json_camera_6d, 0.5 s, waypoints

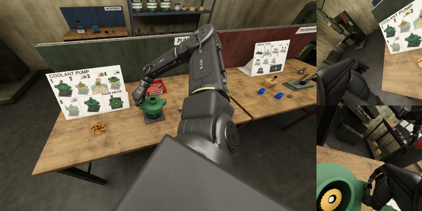R -112 -8 647, -14 65 75, -58 56 -59, 6, tips 15 25 90, 16 50 92, 5 38 52, -8 35 47, -18 35 43. L -476 108 297, 0 67 74, 83 42 -38, 81, tips 13 10 103, 18 -89 104, 3 -90 105, -11 -90 102, -24 -88 86. Base. Head -56 48. Camera 598, 0 -67 -74
{"right": {"position": [-0.112, -0.008, 0.647], "rotation": [0.806, 0.511, -0.297, -0.576, 0.563, -0.593], "gripper": 0.006, "thumb": [0.015, 0.025, 0.090], "index": [0.016, 0.050, 0.092], "middle": [0.005, 0.038, 0.052], "ring": [-0.008, 0.035, 0.047], "little": [-0.018, 0.035, 0.043]}, "left": {"position": [-0.476, 0.108, 0.297], "rotation": [0.565, -0.609, 0.557, 0.825, 0.418, -0.380], "gripper": 0.081, "thumb": [0.013, 0.010, 0.103], "index": [0.018, -0.089, 0.104], "middle": [0.003, -0.090, 0.105], "ring": [-0.011, -0.090, 0.102], "little": [-0.024, -0.088, 0.086]}, "base": [0.000, 0.000, 0.000], "head": [-0.970, 0.830]}

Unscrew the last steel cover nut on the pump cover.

{"right": {"position": [-0.113, -0.006, 0.645], "rotation": [0.974, 0.226, 0.026, -0.139, 0.683, -0.717], "gripper": 0.004, "thumb": [0.014, 0.025, 0.090], "index": [0.016, 0.050, 0.093], "middle": [0.005, 0.038, 0.052], "ring": [-0.008, 0.035, 0.047], "little": [-0.018, 0.035, 0.043]}, "left": {"position": [-0.476, 0.108, 0.297], "rotation": [0.565, -0.609, 0.557, 0.825, 0.417, -0.381], "gripper": 0.081, "thumb": [0.013, 0.010, 0.103], "index": [0.018, -0.089, 0.104], "middle": [0.003, -0.090, 0.105], "ring": [-0.011, -0.090, 0.102], "little": [-0.024, -0.088, 0.086]}, "base": [0.000, 0.000, 0.000], "head": [-0.969, 0.830]}
